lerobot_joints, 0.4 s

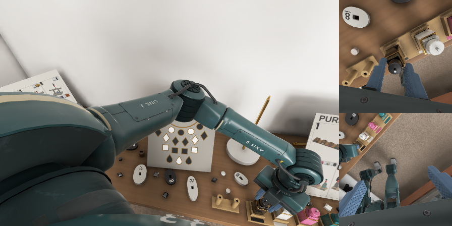R joints -21 137 35 115 -48 77 -137, 373 -242 413, 0 0 -100, 0 -100 0, 110. L joints 75 6 -102 81 -103 75 -113, 427 -36 89, 0 1 -100, -20 -98 -1, 32. Torso joints 448. Base. Head 42 42. Camera 92 56 623, 55 50 -67, 67 -74 0
{"right_j1.pos": -20.7, "right_j2.pos": 136.6, "right_j3.pos": 34.7, "right_j4.pos": 115.4, "right_j5.pos": -48.5, "right_j6.pos": 77.1, "right_j7.pos": -136.7, "right_grip.pos": 100, "left_j1.pos": 75.1, "left_j2.pos": 5.9, "left_j3.pos": -101.8, "left_j4.pos": 80.9, "left_j5.pos": -103.0, "left_j6.pos": 75.2, "left_j7.pos": -113.0, "left_grip.pos": 29, "t1.pos": 447.9, "forward.pos": 0.0, "left.pos": 0.0, "turn_left.pos": 0.0, "pan.pos": 42.0, "tilt.pos": 42.0}

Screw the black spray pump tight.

{"right_j1.pos": -20.7, "right_j2.pos": 136.6, "right_j3.pos": 34.7, "right_j4.pos": 115.4, "right_j5.pos": -48.5, "right_j6.pos": 77.1, "right_j7.pos": -136.7, "right_grip.pos": 100, "left_j1.pos": 72.7, "left_j2.pos": 6.4, "left_j3.pos": -98.6, "left_j4.pos": 81.2, "left_j5.pos": -106.2, "left_j6.pos": 77.7, "left_j7.pos": -63.3, "left_grip.pos": 29, "t1.pos": 447.9, "forward.pos": 0.1, "left.pos": -0.2, "turn_left.pos": 0.0, "pan.pos": 41.9, "tilt.pos": 42.0}
